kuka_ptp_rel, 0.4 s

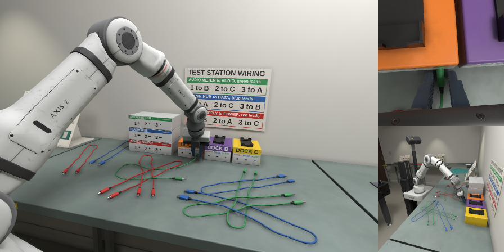R joints 15 37 88 22 33 -42, 733 -129 33, 43 10 -90, 20 -98 -1, 21. Torso joints 400. Base. Camera -42 -416 324, 90 39 -20, 40 -92 4

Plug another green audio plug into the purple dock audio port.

PTP_REL {A1 1.40, A2 -3.61, A3 1.10, A4 -0.79, A5 2.58, A6 0.36}
